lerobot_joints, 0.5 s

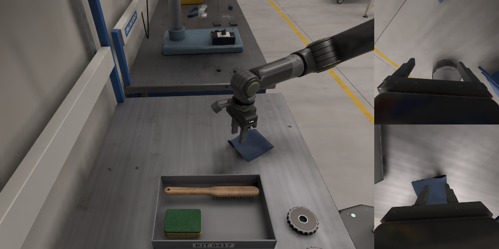R joints 18 51 65 46 -91 7, 468 -599 957, -1 -3 -100, -37 -93 3, 40. L joints 44 9 54 10 -97 5, 641 233 950, 0 0 -100, 0 -100 0, 110. Torso joints 879. Camera 1010 -242 1547, -50 -57 -65, -72 69 -5
{"right_j1.pos": 17.6, "right_j2.pos": 50.7, "right_j3.pos": 65.0, "right_j4.pos": 46.4, "right_j5.pos": -90.8, "right_j6.pos": 7.1, "right_grip.pos": 36, "left_j1.pos": 43.8, "left_j2.pos": 8.5, "left_j3.pos": 54.0, "left_j4.pos": 10.2, "left_j5.pos": -96.7, "left_j6.pos": 5.3, "left_grip.pos": 100, "t1.pos": 879.4}

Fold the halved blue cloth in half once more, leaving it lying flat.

{"right_j1.pos": 19.8, "right_j2.pos": 40.0, "right_j3.pos": 70.6, "right_j4.pos": 26.5, "right_j5.pos": -97.1, "right_j6.pos": 13.3, "right_grip.pos": 18, "left_j1.pos": 43.7, "left_j2.pos": 8.5, "left_j3.pos": 54.2, "left_j4.pos": 10.1, "left_j5.pos": -96.8, "left_j6.pos": 5.4, "left_grip.pos": 100, "t1.pos": 879.4}
